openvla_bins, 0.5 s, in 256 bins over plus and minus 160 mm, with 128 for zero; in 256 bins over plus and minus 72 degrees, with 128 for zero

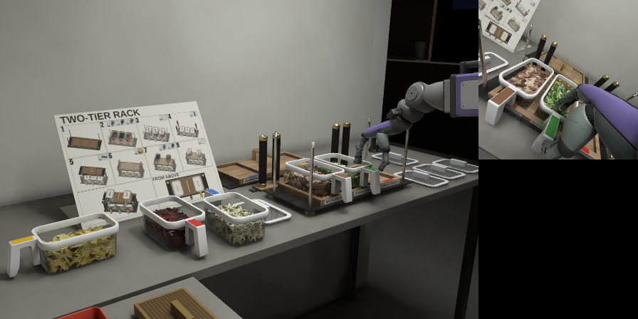R 366 9 1302, -14 97 18, -57 -23 79, 67, tips 15 7 121, 24 88 123, 7 89 123, -9 31 75, -18 31 67. Base. Camera 1274, 0 -96 -27

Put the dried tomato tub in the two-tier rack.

72 77 88 130 128 126 185 128 128 128 128 128 128 128 128 128 128 128 129 128 128 130 128 128 128
